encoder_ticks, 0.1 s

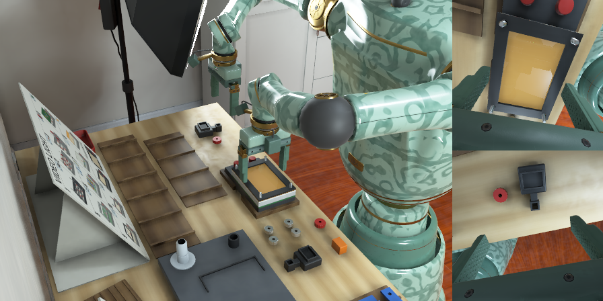R joints 31 90 -31 137 110 -98 -104, 343 -366 103, 1 -1 -100, 3 -100 1, 108. L joints 105 -2 -108 102 113 -86 40, 372 -72 70, 1 0 -100, -100 -3 -1, 96. Torso joints 237. Base. Camera 869 811 825, -34 -75 -57, -91 42 -1
2404,3070,1694,3602,3300,934,862,108,3240,2021,820,3204,3335,1075,2506,96,237,0,0,2048

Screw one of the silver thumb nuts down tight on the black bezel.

2404,3068,1694,3602,3300,932,863,108,3273,2086,838,3253,3366,1056,2488,68,237,0,0,2048
